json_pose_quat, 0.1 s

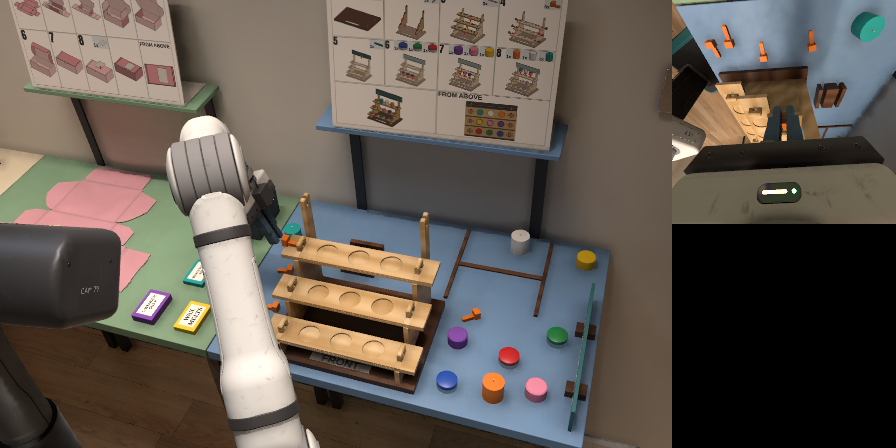R 614 32 176, -14 -34 -93, 93 -38 0, 6. Base. Camera -417 -141 1090, 75 4 -66, -4 -99 -11
{"arm": {"position": [0.614, 0.032, 0.176], "rotation": [0.107, 0.814, 0.549, -0.156], "gripper": 0.006}, "base": [0.000, 0.000, 0.000]}

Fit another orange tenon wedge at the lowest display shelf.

{"arm": {"rotation": [0.107, 0.814, 0.549, -0.155], "gripper": 0.007}}
